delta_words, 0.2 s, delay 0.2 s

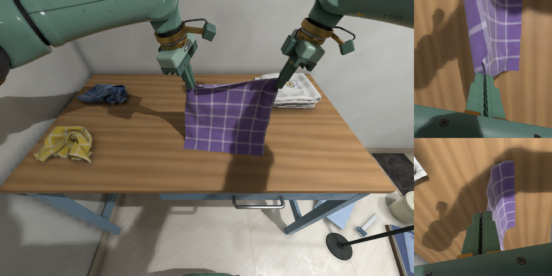R 211 270 433, -24 97 2, -9 0 -100, 2. L -48 270 432, 22 96 16, -35 23 -91, 2. Base. Head 0 50. Camera 1284, 0 77 64, 100 0 0

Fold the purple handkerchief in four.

R away 3 tipaway 0 close 2 L away 3 tipaway 0 close 2 B500500500
